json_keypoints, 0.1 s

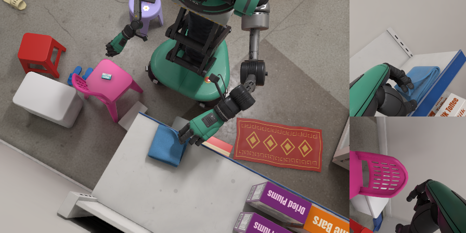R 309 -399 578, 20 -76 -61, 96 26 -1, 34, tips 15 13 125, 15 80 126, 7 43 74, -10 40 66, -21 39 60. L 678 237 1163, 41 -22 -88, -78 41 -47, 22, tips 15 -28 124, 24 -64 126, 6 -66 125, -10 -40 65, -22 -40 57. Camera 909 293 2189, -25 -11 -96, -47 88 2
{"right": {"points": [284.3, -307.7, 651.1, 283.0, -406.4, 577.7, 334.9, -392.2, 577.4], "thumb": [15.1, 13.1, 124.5], "index": [15.1, 80.3, 125.7], "middle": [6.5, 43.4, 73.8], "ring": [-9.7, 40.3, 65.8], "little": [-21.0, 38.6, 59.8]}, "left": {"points": [628.1, 263.3, 1269.0, 661.4, 245.9, 1153.1, 694.0, 228.6, 1172.6], "thumb": [15.2, -28.2, 124.2], "index": [23.9, -64.0, 125.6], "middle": [6.2, -65.9, 125.0], "ring": [-9.8, -40.2, 65.2], "little": [-21.6, -39.5, 57.2]}}

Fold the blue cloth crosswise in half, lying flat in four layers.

{"right": {"points": [284.2, -307.7, 651.2, 282.9, -406.4, 577.7, 334.8, -392.2, 577.4], "index": [15.2, 81.1, 125.7], "middle": [6.5, 43.5, 73.7], "ring": [-9.7, 40.0, 65.7], "little": [-20.7, 38.6, 60.0]}, "left": {"points": [628.1, 263.3, 1269.0, 661.1, 246.0, 1152.9, 694.4, 228.4, 1172.8], "thumb": [15.0, -27.1, 124.3], "index": [24.0, -64.6, 125.6], "middle": [6.3, -65.7, 125.2], "ring": [-9.8, -40.1, 66.4], "little": [-21.3, -39.7, 58.6]}}
